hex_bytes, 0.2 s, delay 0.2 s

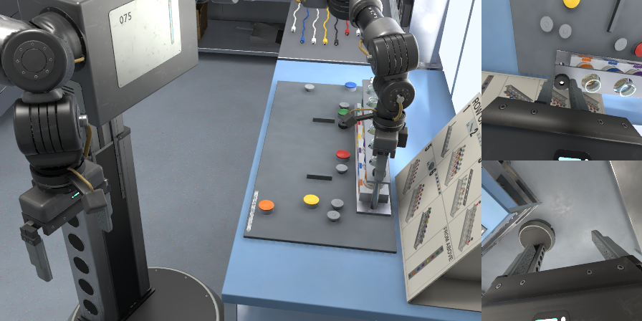R -240 596 628, 0 100 0, -54 0 -84, 110. L 314 789 1077, 0 100 0, 24 0 97, 28. Base. Camera 915, 0 58 82, 100 0 0

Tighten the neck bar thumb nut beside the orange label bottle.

8008008008008008000008008008008007FFD54D25800800800
